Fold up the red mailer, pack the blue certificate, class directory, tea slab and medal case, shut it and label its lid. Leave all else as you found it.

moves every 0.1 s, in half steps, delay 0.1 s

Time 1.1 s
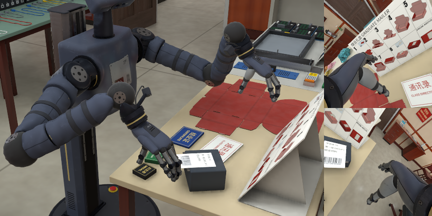C528 R500670487500600500588500452096t515488623i521606624m504606625r487607622l472604602e408660490 L583656573500600500412500548096t515512623i521394624m504394625r487393622l472396602e555666639

hold
R500496500 L500496500
R500486500e500486500 L500486500e500486500
R500472500e498470499 L500472500e500472500
R499460502e500462500 L499460502e500462500
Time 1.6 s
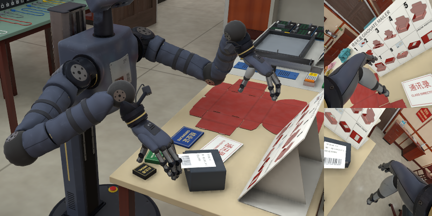C528 R500668487500600500588500452096t515488623i521606624m504606625r487607622l472604602e408659490 L584654573500600500412500548096t515512623i521394624m504394625r487393622l472396602e555665639

R499452502e504462500 L499452502e501454498
R500450500e505458498 L500448500e501450498
R500454500e503458499 L500454500e501456498
R500462500e500462500 L500464500e500464500
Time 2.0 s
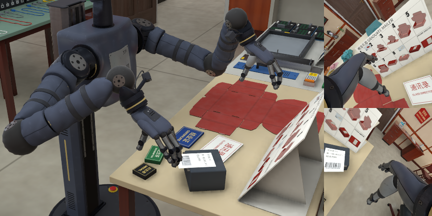C528 R500658487500600500588500452096t515488623i521606624m504606625r487607622l472604602e409650490 L583643573500600500412500548096t515512623i521394624m504394625r487393622l472396602e555655639

R500462500e500464500 L500464500e500464500
R500464500e500464500 L500464500e500464500
R500466500e499464502 L500464500e500464500
R500462500e500460500 L499462502e500462500
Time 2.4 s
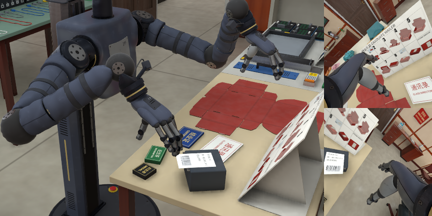C528 R500649487500600500588500452096t515488623i521606624m504606625r487607622l472604602e409640490 L583635573500600500412500548096t515512623i521394624m504394625r487393622l472396602e555645639

R499462502e500460500 L499462502e500464500
R499464502e500464500 L500464500e500464500
R500464500e500464500 L500464500e500464500
R500464500e500464500 L500466500e500464500
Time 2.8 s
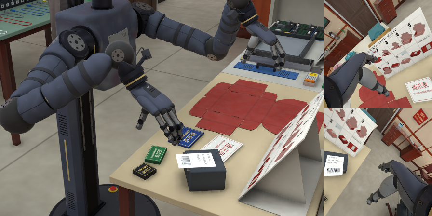C528 R500640487500600500588500452096t515488623i521606624m504606625r487607622l472604602e409632490 L583626573500600500412500548096t515512623i521394624m504394625r487393622l472396602e555637639

R500464500e500464500 L500466500e500464500
R500468500e497464501 L500468500e499468502
R500480500e492466503 L499478502e498476504
hold
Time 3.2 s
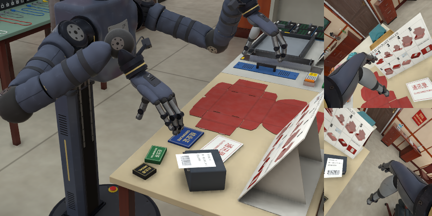C528 R500634487500600500588500452096t515488623i521606624m504606625r487607622l472604602e408624490 L583620573500600500412500548096t515512623i521394624m504394625r487393622l472396602e555630639

hold
hold
R502498501
hold
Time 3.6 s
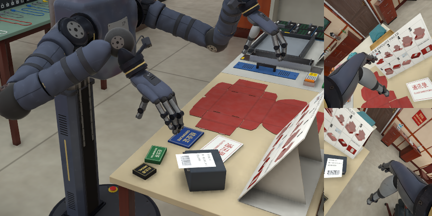C528 R500634487500600500588500452096t515488623i521606624m504606625r487607622l472604602e408623490 L583620573500600500412500548096t515512623i521394624m504394625r487393622l472396602e555630639

L500500500
L503506504498502499500
L508520511497508496500
L514538521496514495500e505532550
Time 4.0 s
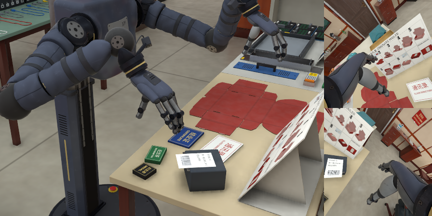C528 R500634487500600500588500452096t515488623i521606624m504606625r487607622l472604602e408624490 L584621574501600499413501549096t515512623i521394624m504394625r487393622l472396602e555631640

L515556531493518492500e506544578
L510570541492524489500e500554595
L495580547492530489500e490558608
L478582550494532490500e482552619
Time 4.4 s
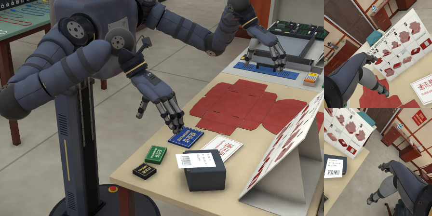C528 R500634487500600500588500452096t515488623i521606624m504606625r487607622l472604602e408624490 L586634581507600494422509562096t515512623i521394624m504394625r487393622l472396602e555640655

L459584551495534493500e475544625
L444578550496536495500e468532621
L435570545495534497500e463520612
L434558540496530498500e466508598
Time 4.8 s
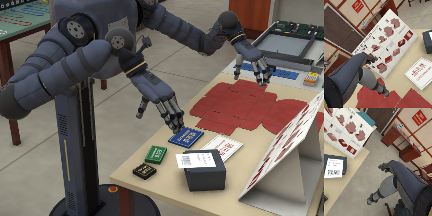C528 R500634487500600500588500452096t515488623i521606624m504606625r487607622l472604602e408624490 L577652591511599488441516579096t515512623i521394624m504394625r487393622l472396602e550650681

L439544534497526501500e471502575
L454530523498518504500e479498552
L474516511499510502500
L489506503
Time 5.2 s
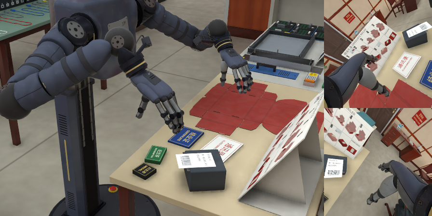C528 R500634487500600500588500452096t515488623i521606624m504606625r487607622l472604602e408623490 L565661598508598484456518588096t515512623i521394624m504394625r487393622l472396602e544651699

hold
hold
hold
R508508506500496500500
R528528524498488499500
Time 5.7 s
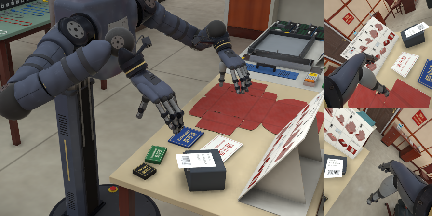C528 R500634487500600500588500452096t515488623i521606624m504606625r487607622l472604602e408624490 L565661598508598484456518588096t515512623i521394624m504394625r487393622l472396602e544651700

R552550548499478497500
R573568577498468495500
R584576603497460492500
R585574626499456488500
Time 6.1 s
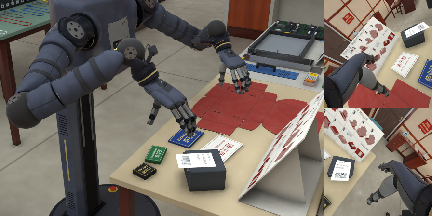C528 R513646500503600499595497470096t515488623i521606624m504606625r487607622l472604602e420636491 L565661598508598484456518588096t515512623i521394624m504394625r487393622l472396602e544651700

R578564639499456486500
R565550638499458484500
R548534623499464484500
R531520591500474487500
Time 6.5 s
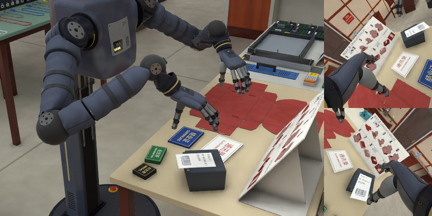C528 R529659529513599501599487502096t515488623i521606624m504606625r487607622l472604602e434649498 L565661598508598484456518588096t515512623i521394624m504394625r487393622l472396602e544651699

R514508550502486492500
R505502516
hold
R500500500500500500500
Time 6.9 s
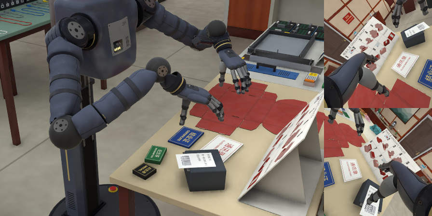C528 R533661538517598502598483511096t515488623i521606624m504606625r487607622l472604602e437652500 L565661598508598484456518588096t515512623i521394624m504394625r487393622l472396602e544651699

hold
B500500499
B500500495
B500500487
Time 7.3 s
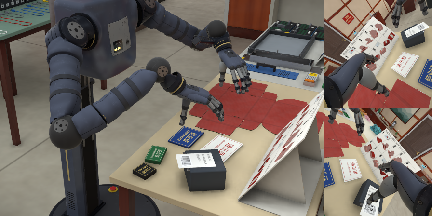C528 R532661538517599502598483511096t515488623i521606624m504606625r487607622l472604602e436652500 L565661597508598484456518588096t515512623i521394624m504394625r487393622l472396602e544651699

B500500478
R497500496 B500500470
B500500462
L499500497 B500500455
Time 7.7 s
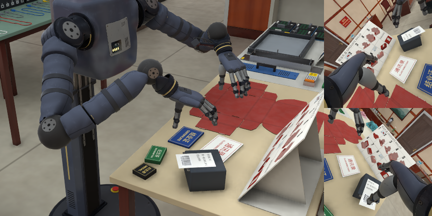C528 R524661530517599501598483502096t515488623i521606624m504606625r487607622l472604602e425652500 L562661586507598484464518592096t515512623i521394624m504394625r487393622l472396602e550651690

B500500449
R498500499 B500500443
B500500437
L498498499 B500500432
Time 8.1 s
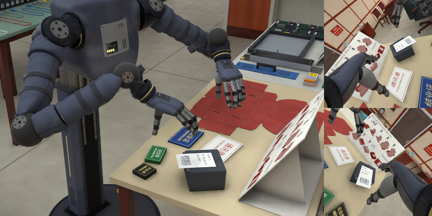C528 R509661518517599498598483488096t515488623i521606624m504606625r487607622l472604602e410652503 L554661569504598483478518596096t515512623i521394624m504394625r487393622l472396602e557651675

B500500427
B500500424
B500500421
B500500419
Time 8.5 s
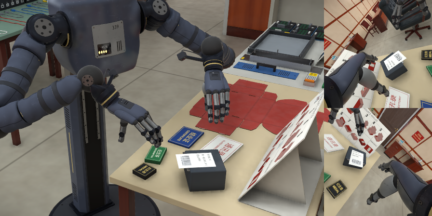C528 R479661504516598494592483464096t515488623i521606624m504606625r487607622l472604602e376652516 L536661541500598483503517598096t515512623i521394624m504394625r487393622l472396602e565651641

B500500418
B500500418
B500500418
B500500419
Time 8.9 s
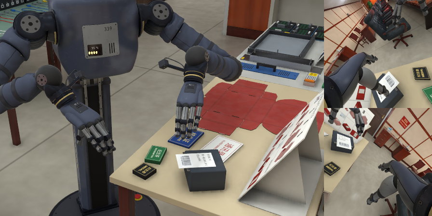C528 R448661498514598490580483442096t515488623i521606624m504606625r487607622l472604602e351652535 L511661520495598483527517595096t515512623i521394624m504394625r487393622l472396602e565651609

B500500421
B500500424
B500500428
B500500433
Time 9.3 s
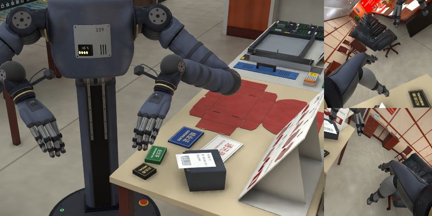C528 R417661499512598487564483425096t515488623i521606624m504606625r487607622l472604602e332652557 L485661506492598485548517586096t515512623i521394624m504394625r487393622l472396602e557651580

B500500439
B500500444
B500500450
L502500501 B500500457
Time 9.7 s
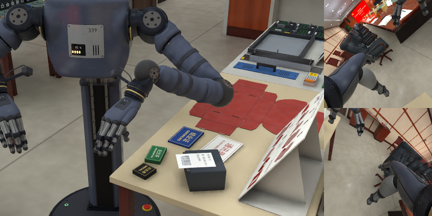C528 R396661505509598485550483415096t515488623i521606624m504606625r487607622l472604602e321652577 L463661500489598486562517576096t515512623i521394624m504394625r487393622l472396602e547651560

B500500465
B500500473
R503500499 B500500480
L503500499 B500500488
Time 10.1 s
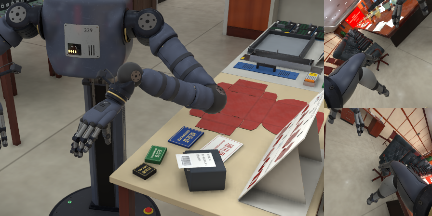C528 R386661509508598485543483411096t515488623i521606624m504606625r487607622l472604602e318652586 L453661498488598487568517571096t515512623i521394624m504394625r487393622l472396602e542651552

R503498499 B499500496
L502500501 B493500500
B484500501
B473500500
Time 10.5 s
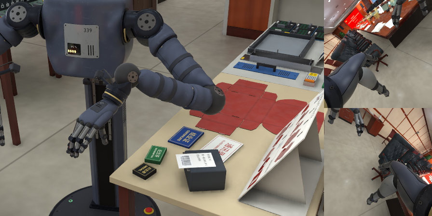C528 R385661511508599485542483411096t515488623i521606624m504606625r487607622l472604602e318652589 L451661499488599488569517570096t515512623i521394624m504394625r487393622l472396602e541651551

B463500500
B455500500
B448500500
B441500499
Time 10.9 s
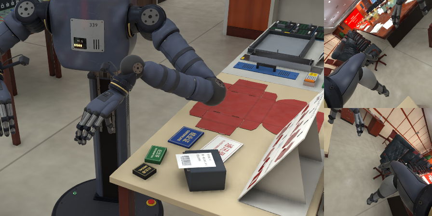C528 R388661528508599485542483411096t515488623i521606624m504606625r487607622l472604602e320652604 L454661516488598487569517570096t515512623i521394624m504394625r487393622l472396602e544651566

B436500499
B434500499
L501498503 B433500499
B433500499
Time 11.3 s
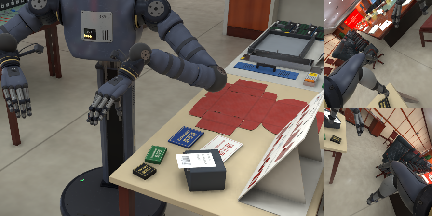C528 R392661556508598484542483411096t515488623i521606624m504606625r487607622l472604602e325652631 L459661544488598487570518570096t515512623i521394624m504394625r487393622l472396602e548651593

B435500499
B439500499
B444500499
B451500499
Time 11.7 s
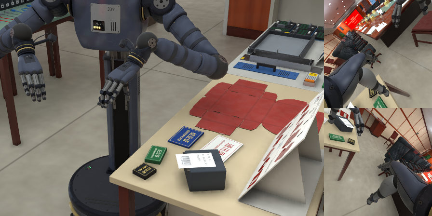C528 R397661584507598484541483411096t515488623i521606624m504606625r487607622l472604602e330652659 L464661572488598487570518569096t515512623i521394624m504394625r487393622l472396602e553651620

B459500500
B468500500
B478500500
B488500500
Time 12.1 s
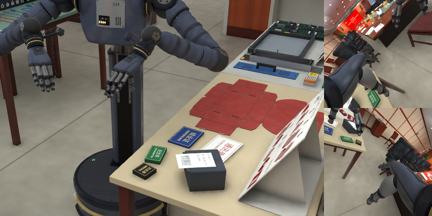C528 R400660600507598484541482411096t515488623i521606624m504606625r487607622l472604602e333652678 L466661588488598487570518569096t515512623i521394624m504394625r487393622l472396602e556651638

B497500502
B501500507
B501500516
B500500525
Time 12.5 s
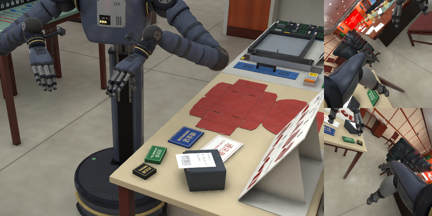C528 R402661600508599485543483411096t515488623i521606624m504606625r487607622l472604602e334652678 L469661589488598487568517571096t515512623i521394624m504394625r487393622l472396602e558651643

B500500533
R504500502 L504498502 B500500541
L503500499 B500500548
B500500554
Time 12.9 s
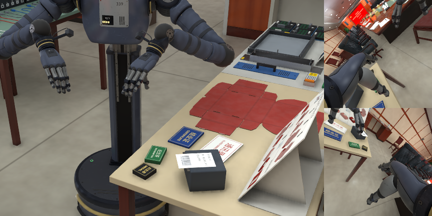C528 R417661595510598486553483417096t515488623i521606624m504606625r487607622l472604602e340652664 L485661592490598486559517578096t515512623i521394624m504394625r487393622l472396602e567651656

R503498499 B500500560
R502498501 B500500566
B500500570
L502500501 B500500574
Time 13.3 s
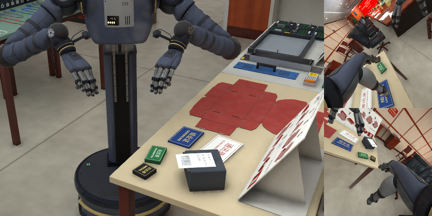C528 R439661590512598487567483427096t515488623i521606624m504606625r487607622l472604602e349652648 L506661599492598484545518587096t515512623i521394624m504394625r487393622l472396602e574651673

B500500578
B500500580
R502498501 B500500582
B500500582
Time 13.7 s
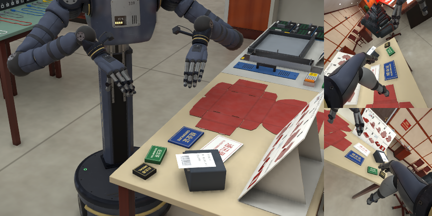C528 R469661590514599491582483445096t515488623i521606624m504606625r487607622l472604602e368652625 L533661615496598483524518596096t515512623i521394624m504394625r487393622l472396602e582651702

R500500500500498500500 B500500582
B500500581
B500500580
B500500577
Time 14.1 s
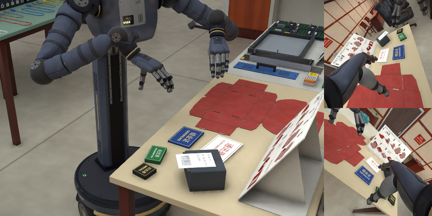C528 R504661599516599495594483471096t515488623i521606624m504606625r487607622l472604602e401652603 L558661640501598482496518598096t515512623i521394624m504394625r487393622l472396602e581651742

B500500573
B500500568
B500500563
B500500558
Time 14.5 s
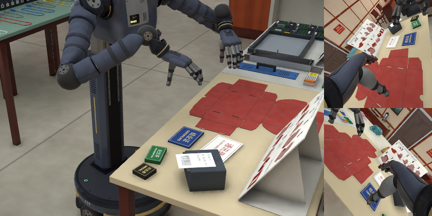C528 R528661612517599499598483491096t515488623i521606624m504606625r487607622l472604602e426652595 L572661664505598483476518595096t515512623i521394624m504394625r487393622l472396602e573651768

B500500552
B500500544
R498500499 L498500499 B500500536
B500500529
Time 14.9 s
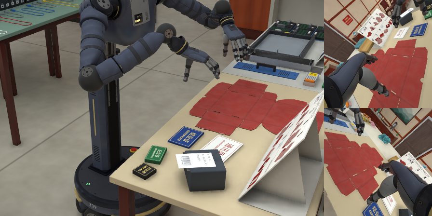C528 R542661623517599501598483505096t515488623i521606624m504606625r487607622l472604602e444652592 L579661681507598484463518591096t515512623i521394624m504394625r487393622l472396602e565651784

R496500498 B500500521
R498500499500502500500 L499500497 B500500513
R498500499
hold
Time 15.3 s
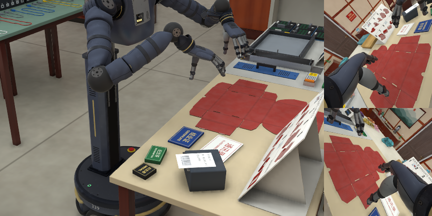C528 R546661627517599502598483508096t515488623i521606624m504606625r487607622l472604602e449652591 L580661686508598484459518589096t515512623i521394624m504394625r487393622l472396602e562651788

hold
hold
hold
R504502497500502500500t500501500i500499500m500499500r500499500 L505502503502498501500t500499500i500501500m500501500r500501500
R515516481501512507500t500509501i500491501m500491500r500491500l500493504 L528516510504486505500t500491501i500509501m500509500r500509500l500507504
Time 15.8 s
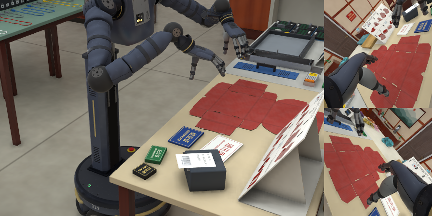C528 R546661627517599502598483508096t515488623i521606624m504606625r487607622l472604602e449652591 L580661686508598484459518589096t515512623i521394624m504394625r487393622l472396602e562651788

R529530463502524513500t500512501i500487501m500488500r500488500l500491505 L555530520509474509500t500488501i500513501m500512500r500512500l500509505
R537536456503530515500t500515501i500486501m500488500r500488500l501491504 L568536525512468511500t500485501i500514501m500512500r500512500l501509504
R539536457502530517500t500513500i500488500m500488500r500488500l501490504 L571536524512466511500t500487500i500512500m500512500r500512500l501510504
R537536456502530517500t500512500i500489500m500488500r500488500l500492502 L568534525512466511500t500488500i500511500m500512500r500512500l500508502
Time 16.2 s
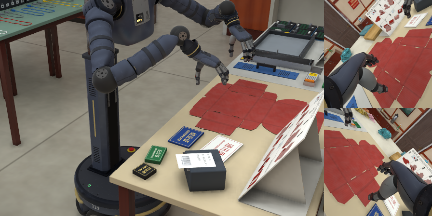C528 R552667619508600502599492490074t515502624i521590626m504593625r488593622l472594607e457653594 L592667690503600492441508580075t515498624i521410626m504407625r488406622l472406607e563651786

R536536453503530515500t500506500i500491500m500488500r500488500l500491502 L567534527512468511500t500494500i500509500m500512500r500512500l500509502
R535536455503530515500t500505500i500495500m500495500r500495500 L568536525512468511500t500495500i500505500m500505500r500505500
R535538455501530514500t499500500i500500499m500501500r500496500l500495500 L568538525511468510500t499500500i500500499m500499500r500504500l500505500
R538546454501528514500t500508500i500497500m500499500 L569544523511468510500t500492500i500503500m500501500
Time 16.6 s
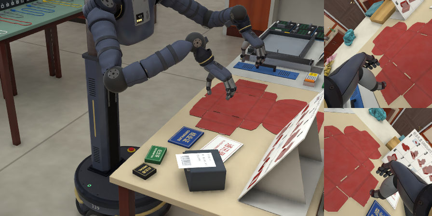C528 R558674611497600504595504471055t515511624i521580626m504581625r488581622l472585609e464654596 L605674695496600500425496566055t515489624i521420626m504419625r488419622l472415609e564651783

R539558457501526514500t500502500i500499500m500497500 L567554519511470508500t500498500i500501500m500503500
R536572467500518509500t501506500i500496500m500497500 L556572509509480505500t501494500i500504500m500503500
R528578476500508504500t500499500i500501500 L539584498505490503500t500501500i500499500
R515552490i500501500 L518556496i500499500
